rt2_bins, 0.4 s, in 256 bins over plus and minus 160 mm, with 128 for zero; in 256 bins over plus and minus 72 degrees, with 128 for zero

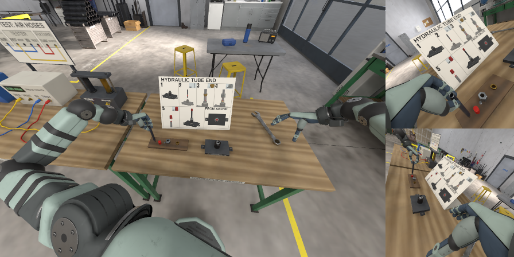R 594 -161 201, -34 24 -91, 57 82 0, 81, tips 13 -10 103, 18 89 104, 3 89 105, -11 90 102. L 410 407 133, 7 -37 -93, -98 -18 0, 5, tips 13 -29 104, 17 -48 106, 3 -46 105, -11 -42 102. Base. Head 25 49. Camera 125 35 613, 59 28 -76, 43 -90 0

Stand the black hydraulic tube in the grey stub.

0 128 128 128 128 128 128 0 128 128 128 128 128 128 128 128 128 128 128 128 129 128 134 128 128 128 255 128 128 128 128 128 128 128 128 128 128 128 128 128 128 128 128 128
